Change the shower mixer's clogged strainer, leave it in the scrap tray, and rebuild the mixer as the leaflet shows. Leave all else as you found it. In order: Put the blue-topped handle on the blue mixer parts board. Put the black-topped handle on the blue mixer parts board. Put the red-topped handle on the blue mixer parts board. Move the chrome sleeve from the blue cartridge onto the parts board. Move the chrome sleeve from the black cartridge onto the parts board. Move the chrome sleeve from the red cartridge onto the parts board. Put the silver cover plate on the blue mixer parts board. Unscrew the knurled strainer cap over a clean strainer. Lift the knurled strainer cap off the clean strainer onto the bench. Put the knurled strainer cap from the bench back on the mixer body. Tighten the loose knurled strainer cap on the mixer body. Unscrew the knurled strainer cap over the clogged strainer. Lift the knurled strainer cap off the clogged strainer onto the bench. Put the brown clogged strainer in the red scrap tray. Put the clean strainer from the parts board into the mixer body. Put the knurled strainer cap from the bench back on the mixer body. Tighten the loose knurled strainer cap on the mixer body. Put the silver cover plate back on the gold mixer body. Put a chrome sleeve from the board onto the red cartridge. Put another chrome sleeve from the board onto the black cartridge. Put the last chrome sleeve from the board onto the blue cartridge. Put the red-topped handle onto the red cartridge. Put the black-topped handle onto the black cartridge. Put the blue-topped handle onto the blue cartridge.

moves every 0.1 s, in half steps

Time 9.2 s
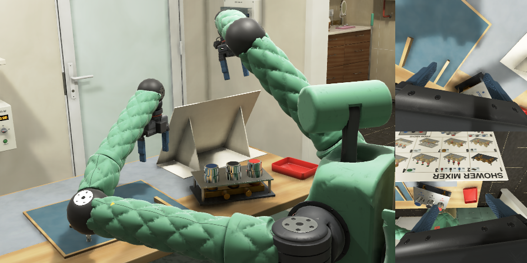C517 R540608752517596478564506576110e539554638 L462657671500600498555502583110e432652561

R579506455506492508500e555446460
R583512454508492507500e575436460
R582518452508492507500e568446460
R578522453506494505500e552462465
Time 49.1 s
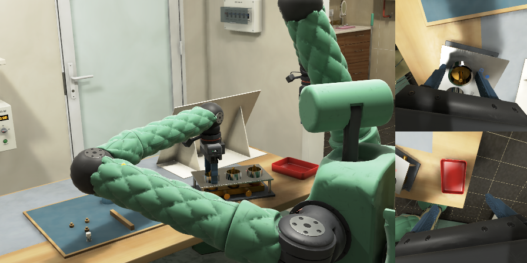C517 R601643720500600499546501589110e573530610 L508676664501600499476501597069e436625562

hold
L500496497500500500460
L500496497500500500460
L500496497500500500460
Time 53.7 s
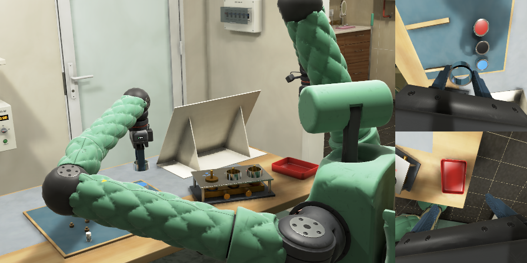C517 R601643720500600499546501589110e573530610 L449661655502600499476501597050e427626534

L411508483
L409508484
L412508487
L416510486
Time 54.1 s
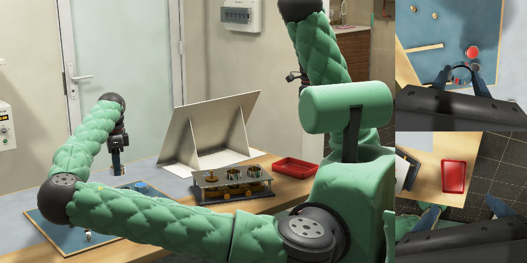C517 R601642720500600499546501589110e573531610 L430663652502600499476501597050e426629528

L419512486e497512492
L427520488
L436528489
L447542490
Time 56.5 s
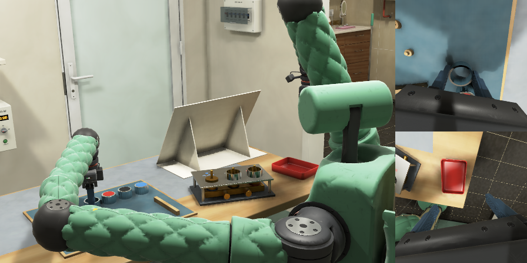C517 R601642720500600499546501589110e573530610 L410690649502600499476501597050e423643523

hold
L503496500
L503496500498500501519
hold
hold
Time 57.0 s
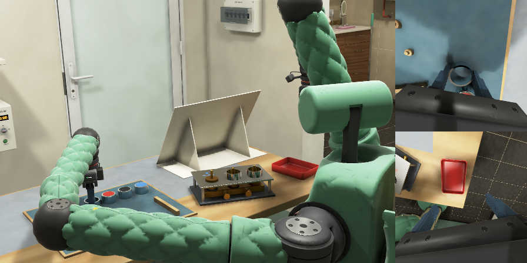C517 R601642720500600499546501589110e573530610 L410690649501600499476502597061e423642524

hold
hold
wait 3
L503486500
L503474500
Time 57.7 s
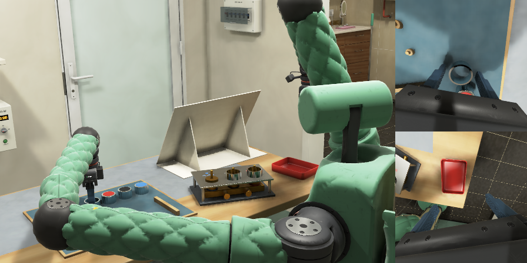C517 R601642720500600499546501589110e573530610 L410689649501600499476502597069e423642524

L504462499
L504456499e503482510
L503450500
L506444501
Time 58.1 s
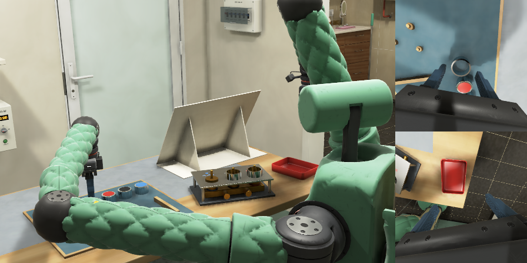C517 R601642720500600499546501589110e573530610 L411680649501600499476502597069e424638524

L512442503
L521436504
L535442506e506476518
L549448508
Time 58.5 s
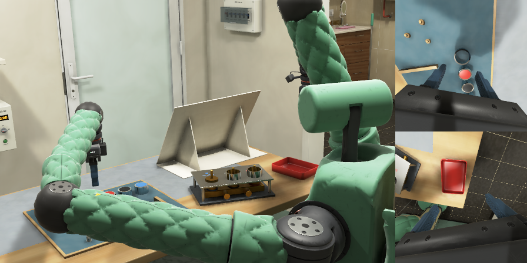C517 R601642720500600499546501589110e573530610 L416668650501600499476502597069e425632526

L563458513
L574472514
L581482514
L585484513e505492524
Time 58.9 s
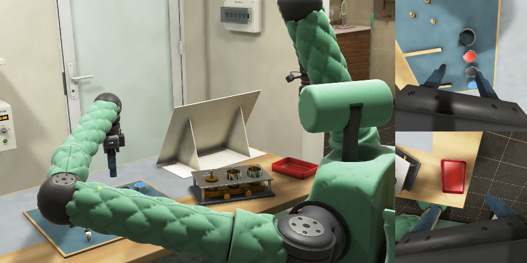C517 R601642720500600499546501589110e573530610 L431663653501600499476502597069e426629529

L590486512
L593486512
L592488515
L589488515e510490535
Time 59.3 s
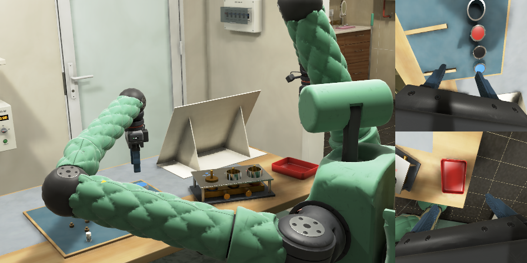C517 R601642720500600499546501589110e573530610 L450661656501600499476502597069e427626534

L589486515
L594484514
L597484514
L599482515
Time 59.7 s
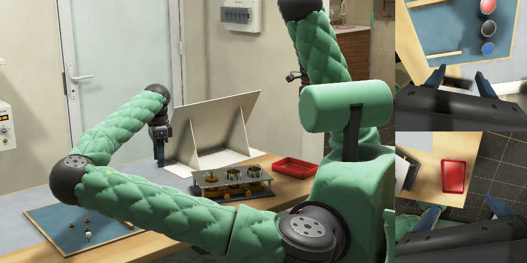C517 R601642720500600499546501589110e573530610 L469658659501600498476502597069e430623541

L598482516502500499500e518484547
L598484516
L595486515
L597484514
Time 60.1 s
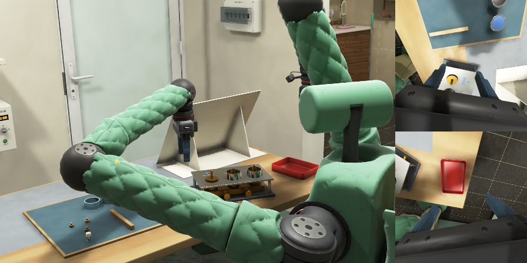C517 R601642720500600499546501589110e573530610 L489655663501600499476501597069e434618551

L593484512
L590486512
L590486512
L583488512
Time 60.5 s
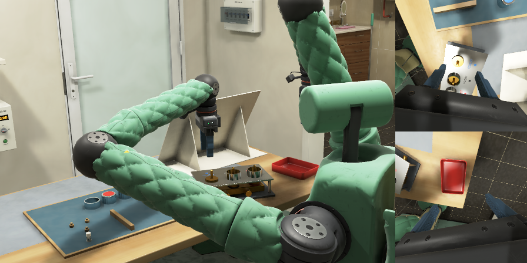C517 R601643720500600499546501589110e573530610 L508653666501600499476501597069e439614561

L583490512
L581496511e529486548
L573512507
L558530503
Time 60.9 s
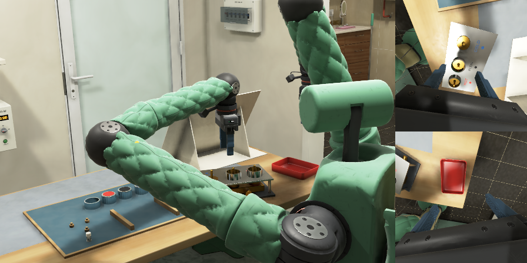C517 R602643720500600499546501589110e573530610 L524655669501600499476501597069e446610571

L538546504
L518554501
L506558498
L502554496
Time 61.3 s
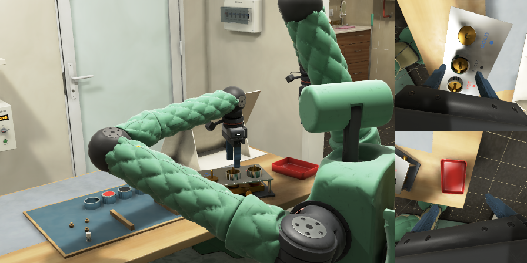C517 R601643720500600499546501589110e573530610 L527666669501600499476501597069e446616575

L502546496
L502538496
L500534497
L498528497
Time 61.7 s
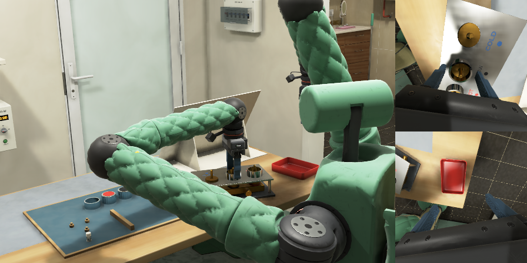C517 R601643720500600499546501589110e573530610 L527675669501600499476501597069e445621576

L499516498
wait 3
L500496497
hold
L498496494
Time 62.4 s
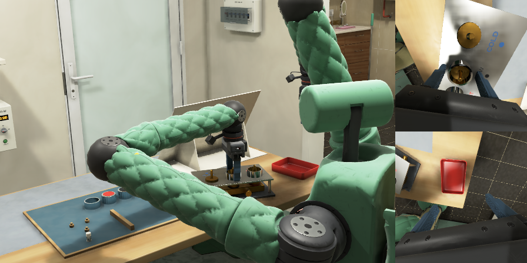C517 R601643720500600499546501589110e573530610 L527676669501600499476501597069e444622576

hold
hold
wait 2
L502496496500500500460
L502496496500500500460
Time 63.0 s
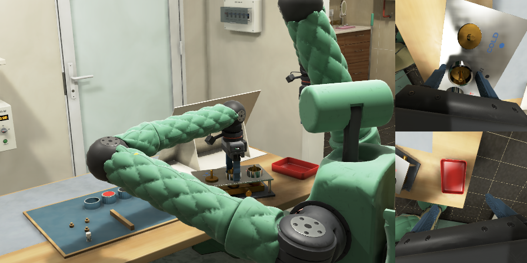C517 R601643720500600499546501589110e573530610 L527676669501600499476501597069e444622575

L500496497500500500460
hold
L500496497500500500460
L500496497500500500490
L500496497500500500490
L500498497500500500490
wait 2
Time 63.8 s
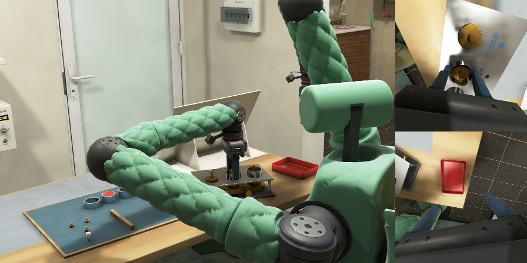C517 R601643720500600499546501589110e573530610 L527676669501600499476502597050e444622575

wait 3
L502494499
L502492499
L500490497
L500490497
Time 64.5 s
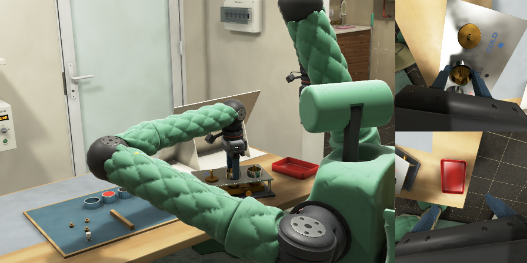C517 R601643720500600499546501589110e573530610 L527675669501600498476502597050e444622575

L500488497
L503486498
L502482496
L500478497
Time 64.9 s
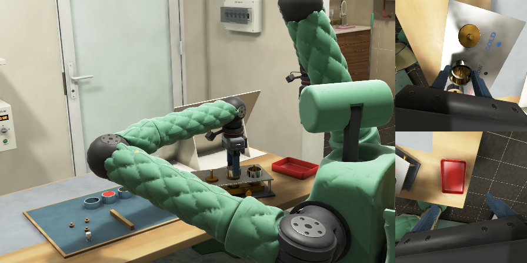C517 R601643720500600499546501589110e573530610 L527672669501600499476502597050e445621575

L500474497
L500470497
L500464497
L502458499
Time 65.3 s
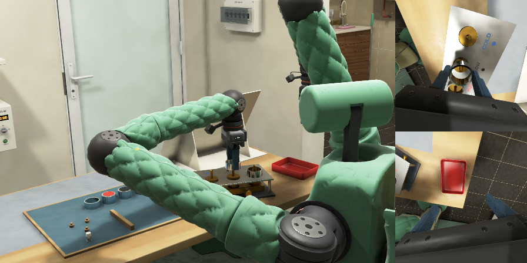C517 R601643720500600499546501589110e573530610 L527666669502600499476502597050e445618575

L500454497e505478496
L496450498
L482448493
L469456489
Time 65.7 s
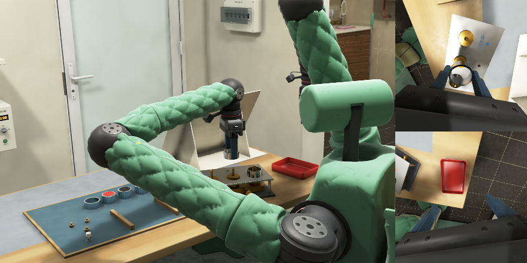C517 R601643720500600499546501589110e573530610 L525657668501600499476502597050e446612573

L449470483
L437488480
L427500480
L424504480
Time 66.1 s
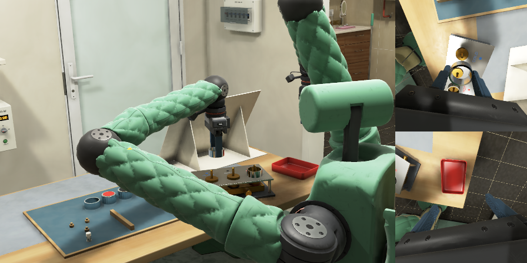C517 R601643720500600499546501589110e573530610 L511655665502600499476502597050e441613564

L421508480
L420508481
L417506480
L414504480
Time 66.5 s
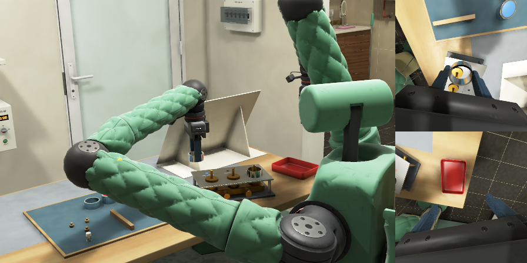C517 R601643720500600499546501589110e573530610 L494657661502600499476502597050e435618554

L413502479
L413502479e479516450
L411502475
L408502475
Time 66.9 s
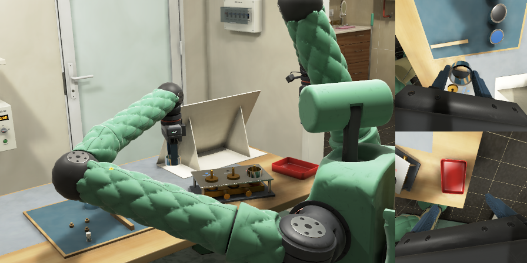C517 R601643720500600499546501589110e573530610 L475658657502600499476502597050e431621543

L408504475
L407508478
L407508478
L408508475
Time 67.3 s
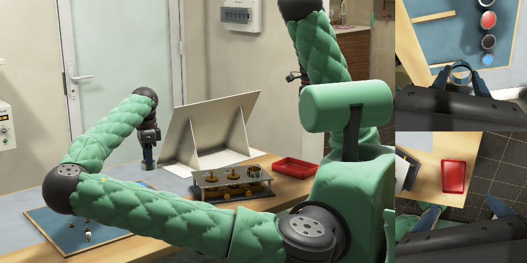C517 R601642720500600499546501589110e573530610 L456660653502600499476502597050e428625534

L409506477e490516465
L410506478
L413506479
L410508478
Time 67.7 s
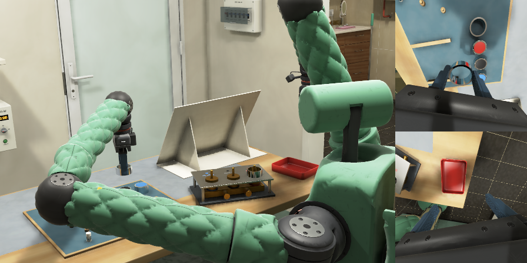C517 R601642720500600499546501589110e573530610 L437662648502600499476502597050e426628526

L413508479
L416504479e497510482
L421502480
L424500483
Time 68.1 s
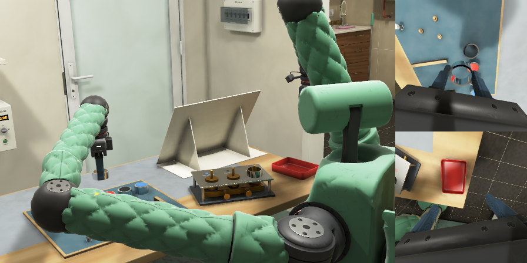C517 R601642720500600499546501589110e573530610 L419664644502600499476502597050e425629521

L424506483
L425512484
L433522486
L443534488
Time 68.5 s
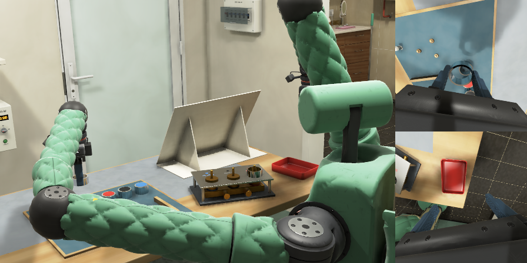C517 R601642720500600499546501589110e573530610 L404667641502600499476502597050e424632518

L458546492e496524501
L470552493
L485550497
L493552498
